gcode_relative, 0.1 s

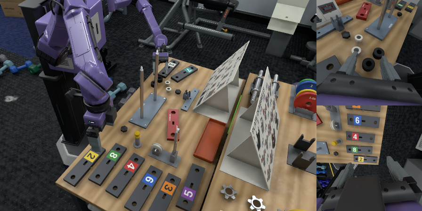R 416 -568 1055, 0 0 -100, 0 -100 0, 94. L 459 146 798, 19 -80 -57, -97 -23 -1, 62. Base. Camera 655 -990 1631, -12 71 -69, 98 21 5

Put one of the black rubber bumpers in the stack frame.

G4 P0
